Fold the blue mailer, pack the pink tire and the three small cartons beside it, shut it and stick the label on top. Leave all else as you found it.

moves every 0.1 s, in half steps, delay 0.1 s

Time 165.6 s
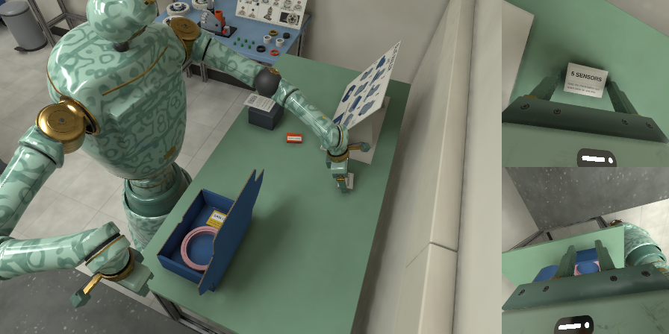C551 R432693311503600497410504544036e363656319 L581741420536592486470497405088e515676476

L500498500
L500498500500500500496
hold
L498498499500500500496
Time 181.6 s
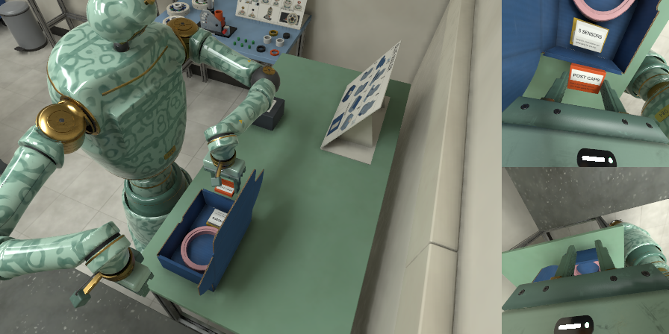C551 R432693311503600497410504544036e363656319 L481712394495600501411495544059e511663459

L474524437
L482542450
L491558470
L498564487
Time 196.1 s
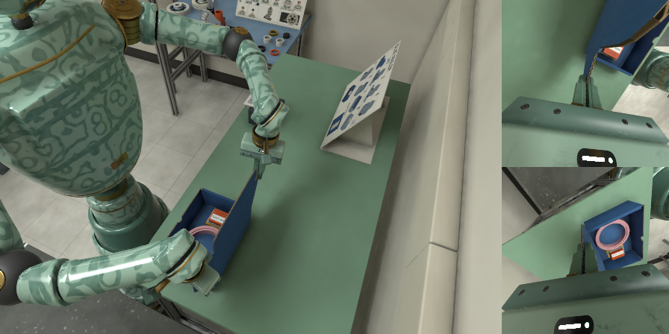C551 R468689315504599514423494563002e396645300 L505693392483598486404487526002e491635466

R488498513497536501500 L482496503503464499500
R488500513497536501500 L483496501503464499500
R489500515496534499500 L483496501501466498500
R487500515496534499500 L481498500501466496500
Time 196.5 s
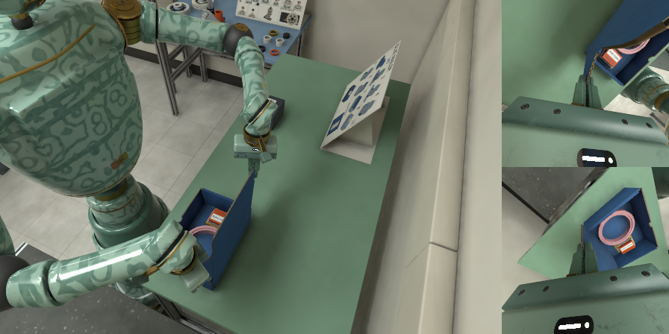C551 R465689318508599510441496581002e392645298 L501693393489598484401489501002e491634469

R487500515496534499500 L481496500501464496500
R489502513496534499500 L482498498501466498500
R491500514496534499500 L484498497501466498500
R491500514498534499500 L482498497501466498500
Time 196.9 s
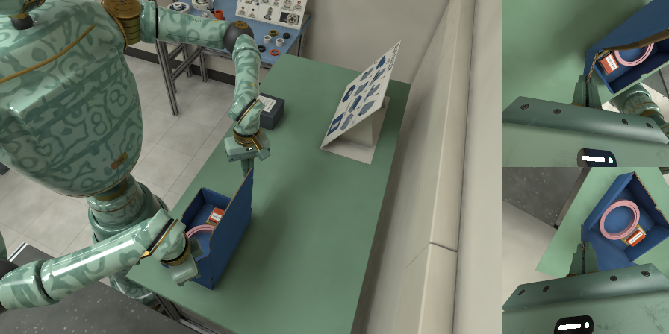C551 R463689322512599505463499593002e390645296 L496693393496598483403492476002e491633470

R493500515498534499500 L482498497501466498500
R495500515496534499500 L483500495499464497500
R495500515496534499500 L485500493499464497500
R495500515498534499500 L485498493499466497500
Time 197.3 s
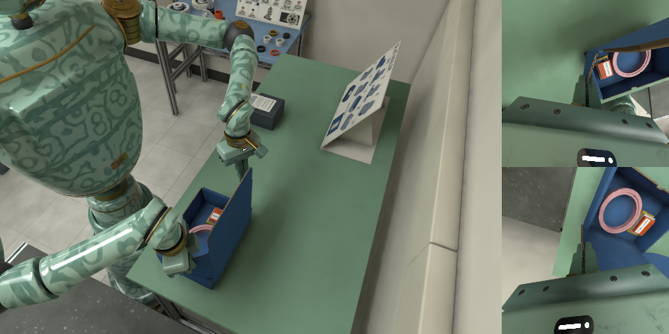C551 R461689325513599500488501599002e389644295 L492693391504598482413494452002e491632469

R498502514499534497500 L485498493501466498500
R498502514499534497500 L486498491499466497500
R499500516498536499500 L488498490498466499500
R502500515498536499500 L488498490498466499500
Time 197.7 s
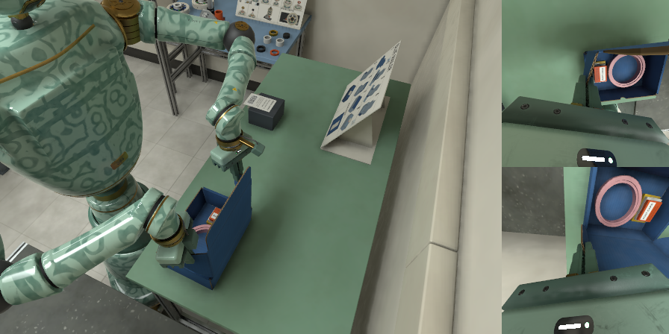C551 R461689329514599496513503599002e390643296 L489693389510598484427496432002e492631465

R504500514498534499500e514504509 L488498490498464499500
R504500514499534497500 L489496488498464499500
R502500513499534497500 L491496489498466499500
R503500509499528497500 L493496489498474499500
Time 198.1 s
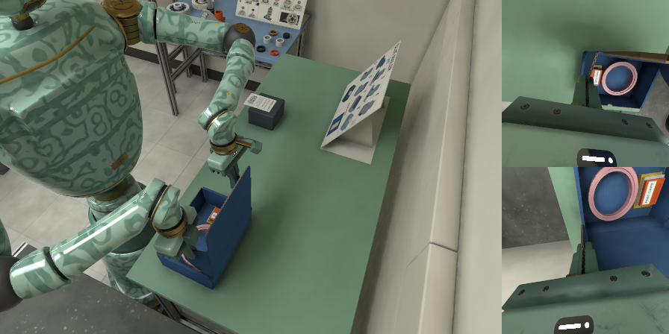C551 R462689333513599491538503592002e393643297 L486693387515598487447496415002e492630461

R502502507499520497500 L494498494498480499500
R496504507496510492500 L490500499496488492500
R487508507493504487500 L486504506493496487500
R481510507492500485500 L483506507492500485500
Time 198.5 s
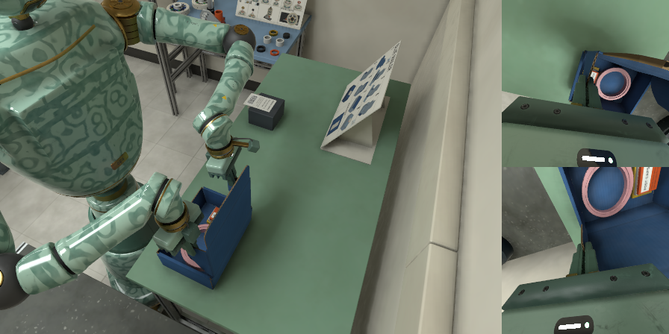C551 R462690335514598488552503586002e395643298 L485693385519597488460497408002e492629457

R481510509492500485500 L483506507492500485500
R487506507495502490500 L488502505494500492500
R495504503
hold
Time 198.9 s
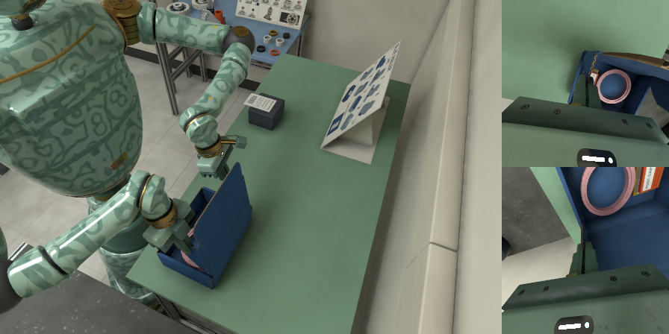C551 R459691337524596484552501585002e390646297 L482695386529594483460496408002e492630459

L500498500
hold
R496504501497498497500 L496500501497498497500
R493506502495498494500 L493504502495498494500
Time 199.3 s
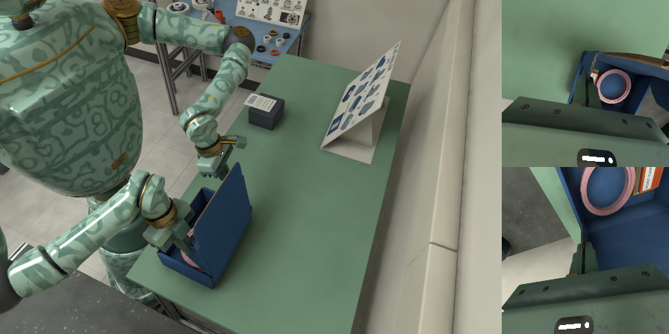C551 R459691337524596484553501585002e390646297 L482695386529594483460496409002e492630459

R492506504496500492500 L491506503496500492500
R492506504496502492500 L491506503496500492500
R493506502496500492500 L492506504496500492500
R493506502496500492500 L492508504496500492500
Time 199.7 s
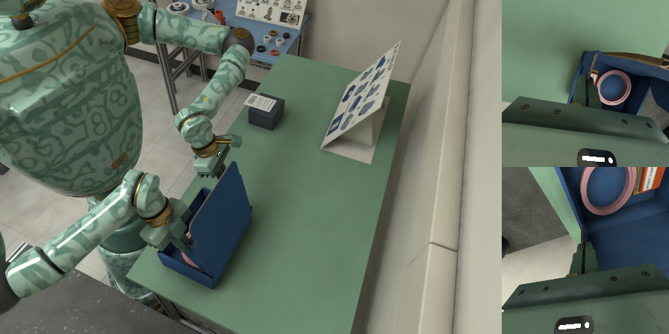C551 R457693337529594481552501585002e388647296 L481697387534592481460496408002e492632459

R492506504498500493500 L492508504496500492500
R492506504498500493500 L492508504496500492500
R493506502498500493500 L494508505498500493500
R493506502498500493500 L494508505498500493500
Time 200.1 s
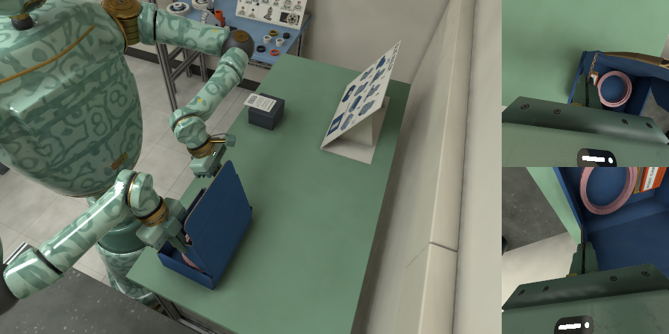C551 R456694338535591478552501585002e386649296 L479698388539589478460495409002e491634459

R493506502498502493500 L494508506497500495500
R493506502498502493500 L494508506495500494500
R494506500496500492500 L494508506495500494500
R494506500496500492500 L494508505498498493500
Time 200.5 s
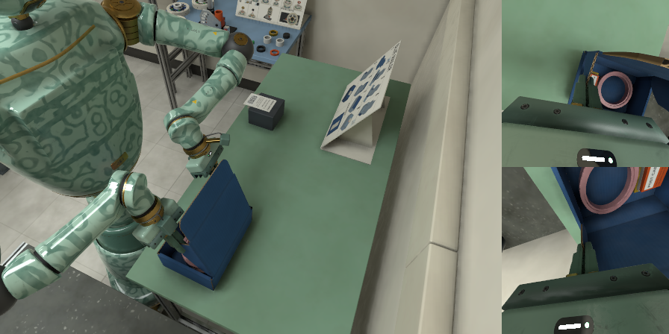C551 R454695339540589476552500585002e384651296 L478700388544586475459495409002e491636460

R494506500498502493500 L494508505498498493500
R492506500498502493500 L494508505496498492500
R492506500498502493500 L494508505496498492500
R492506500498502493500 L494506505496498492500
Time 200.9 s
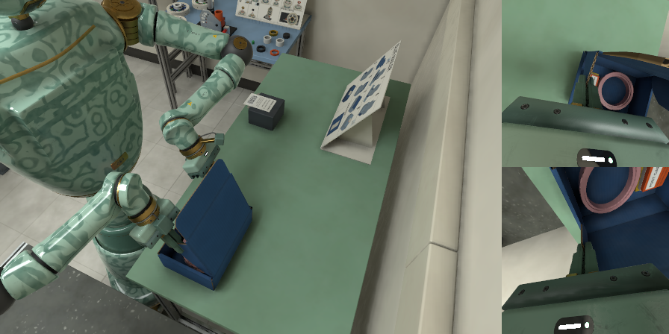C551 R453697339545585473552499586002e382653296 L477701389549583473458495409002e490638459

R492508500498502493500 L494508505496498492500
R492508500496502492500 L494508505496498492500
R491510501498502493500 L494508505496498492500
R494510500498502493500 L496508505496498492500
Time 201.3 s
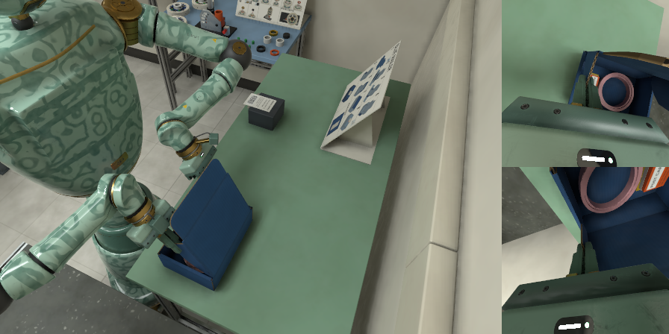C551 R451698340550582471552499586002e379655297 L476703389554579471458495409002e489641459

R493510502498502493500 L497508503496500492500
R492510500498502493500 L497508503497498495500
R491510501498500493500 L495508503497498495500
R491510501498500493500 L494510505497498495500
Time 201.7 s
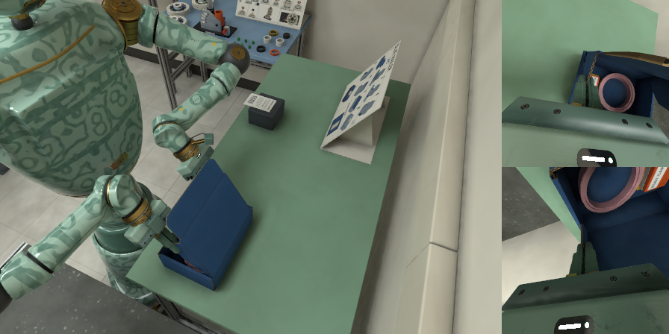C551 R450700341555578469552498585002e377658297 L475704390558575469458495409002e488644458

R491510501498502493500 L494508505496498492500e490522505
R493510502498502493500 L495508503496498492500e487528508
R494510500500502494500 L497508503496498492500e487528508
R494510500500502494500 L497508503496500492500e489526507
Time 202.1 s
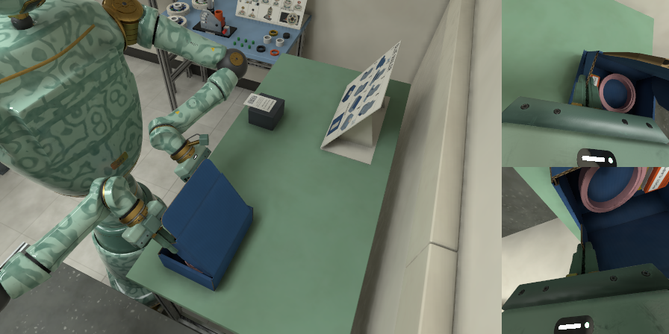C551 R449702341559573466551498586002e375659298 L474706390562571467458495410002e486648459

R494512500497500495500 L497508501496500492500e489524507
R494512500498500493500 L497508501495498494500e487524507
R496510501500502494500 L496508501495498494500e486524506
R495510503500502494500 L496508501498500493500e486522506
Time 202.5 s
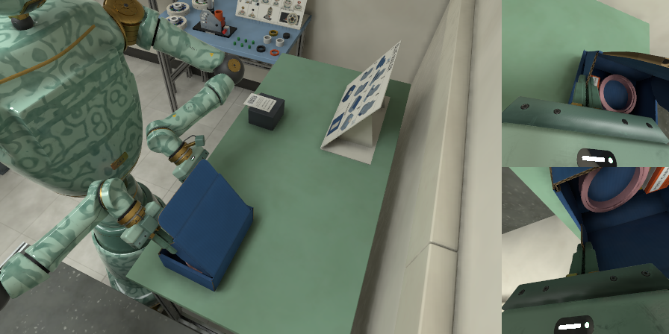C551 R448704342564569465551497586002e373661299 L473708391566566465457494410002e483653460

R495512503498500493500 L497508501498500493500e487522508
R495512503498500493500 L497508501496500492500e487520507
R495512503498500493500 L496508501495498494500e487520507
R495510503500500494500 L496508501495498494500e486520506
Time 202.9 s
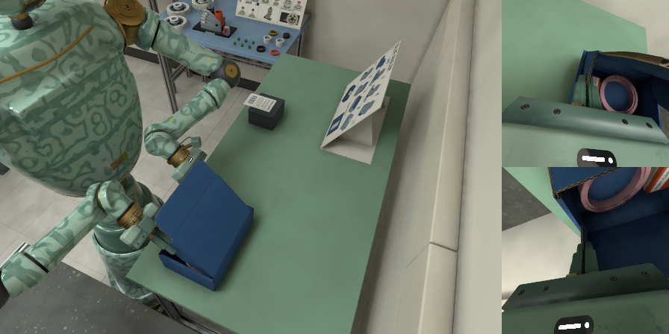C551 R447706342567564462551496586002e371663300 L472710391570561463457495410002e481658462

R495510503498500493500 L495508503498500493500e486520506
R495512503498500493500 L497508501498500493500e487518507
L497504501
hold
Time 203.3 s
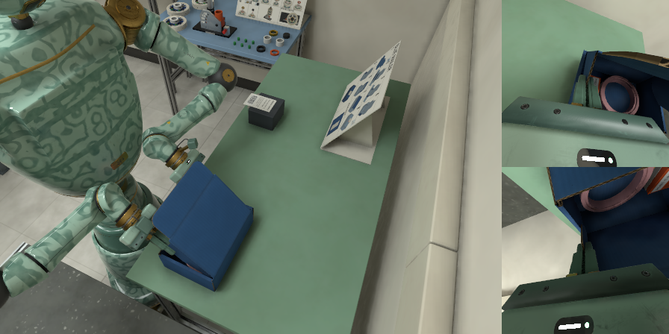C551 R446708343571559461551496586002e370665301 L472712391574556461457495410002e478662463

hold
L500500500500500500522
hold
hold
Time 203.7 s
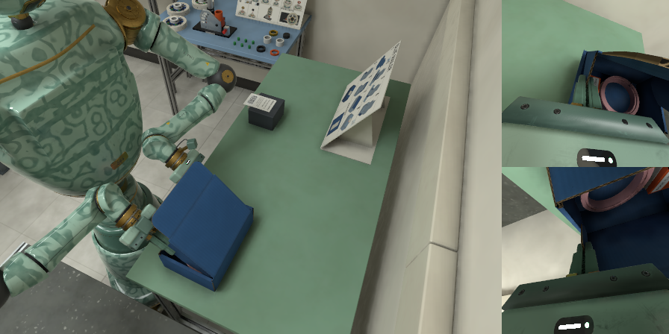C551 R446708343571558461551496586002e370665301 L472712391574555461457495410002e477663463

hold
hold
L493496502
L488492505e488514511
L479484512e478524523
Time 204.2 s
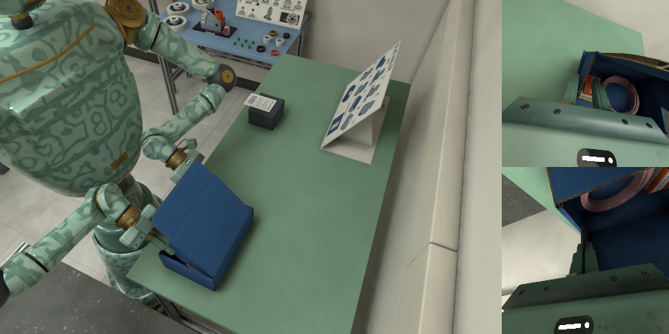C551 R446708343571558461551496586002e370665301 L471712391574555461457495410024e477663463

L473476521e473530531
L476472528499506497500e490510531
L488476532497512491500e508488536
L504480535496520486500e519468546
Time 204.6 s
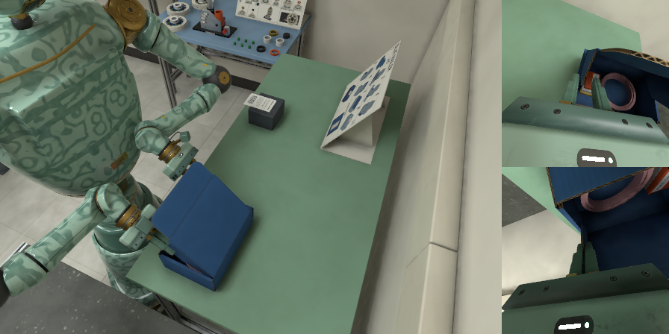C551 R446708343571558461551495586002e370665301 L466707395573555460455495411024e473667469

L514484536495526482500e530450551
L517488533494530479500e531444549
L516490524494530479500e522450549
L513490519495530482500e514456548
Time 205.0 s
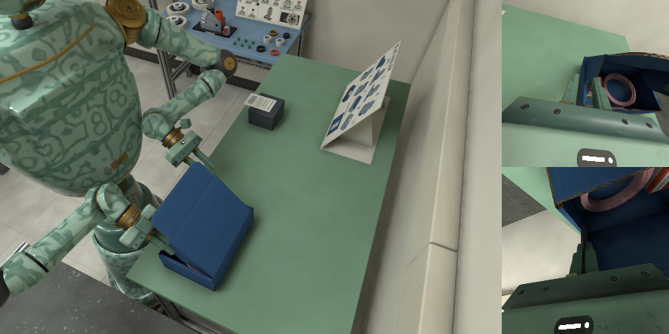C551 R446708343571558461551495586002e370665301 L469704402571544445440498420024e479658479

L510488516495530482500e508458547
L508486515493530481500e504460547
L505486516494530479500e500462548
L504486514496530480500e498464547
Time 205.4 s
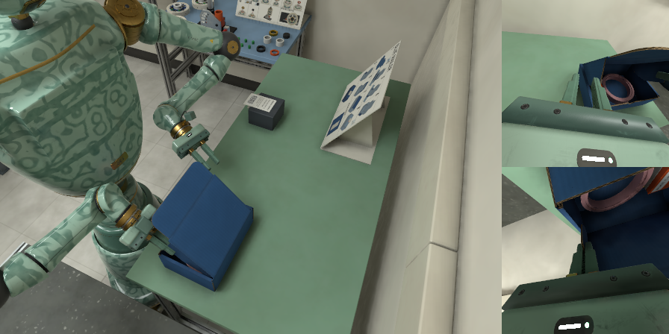C551 R446708343571558461551495586002e370665301 L472702406563532429424505435024e481649489

L505486512495530482500e495464544
L505488510493530481500e493466542
L505488506493530481500e491472537
L502488501494530479500e490476532
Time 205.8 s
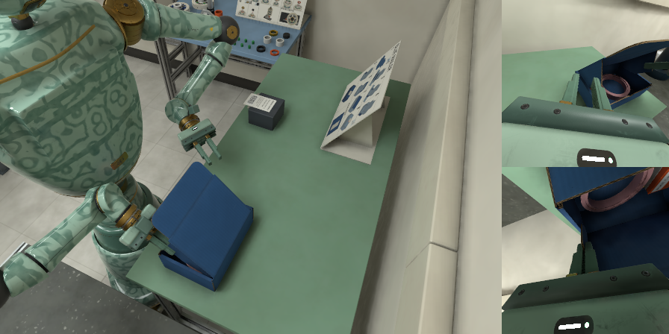C551 R446708343571558461551495586002e370665301 L473699409550521416413514452024e480642498

L500486500494530479500e491478529
L500486500493530481500e492480527
L501486498495532482500e492482525
L501486498496530480500e492484520
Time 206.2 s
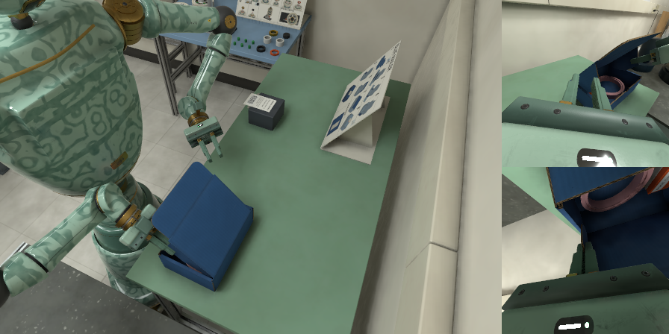C551 R446708343571558461551495586002e370665301 L474697409533512406408525471024e478637505

L499486497494530479500e493486515
L497486497493530481500e495490509
L496484492493530481500e498492506
L495484490495530482500e502494501
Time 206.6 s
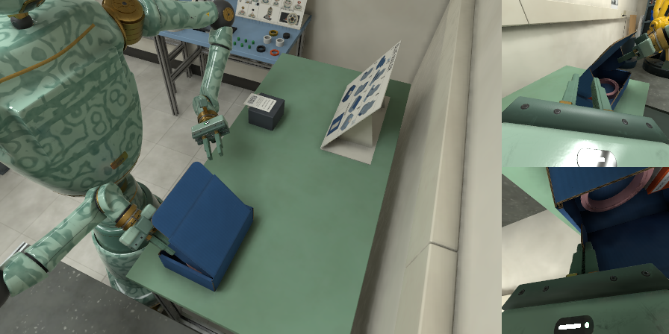C551 R446708343571558461551495586002e370665301 L474694408512505401408538490024e476634508

L495486490496530480500e505494497
L495488490494532479500e509494490
L495488490493530481500e514492481
L493488489495530482500
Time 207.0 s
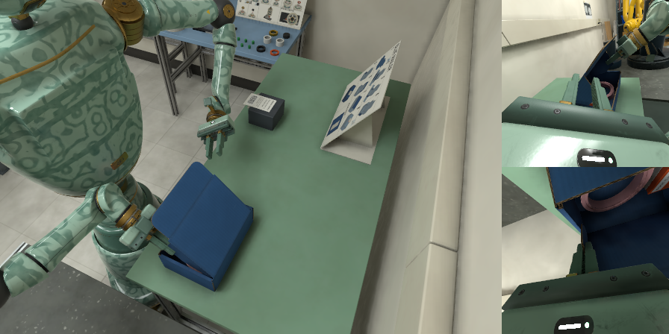C551 R446708343571558461551495586002e370665301 L474691406491501400414551508024e477633507

L492488487495528482500
L492488485495528482500
L492490485497526484500
L492490485496524486500
